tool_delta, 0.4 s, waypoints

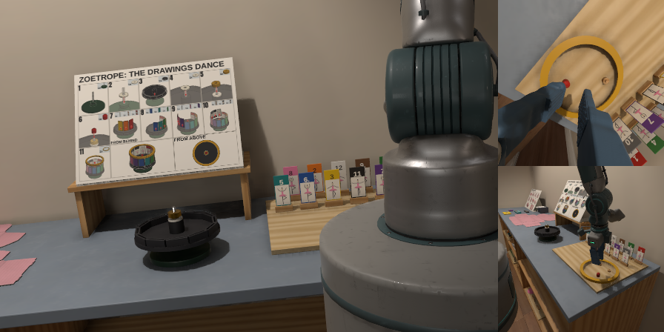R 349 369 1207, -12 97 22, -44 -25 86, 24. Base. Camera 1213, -3 23 97, 99 11 0

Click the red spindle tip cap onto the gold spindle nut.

R499482565500499500500 B500500500
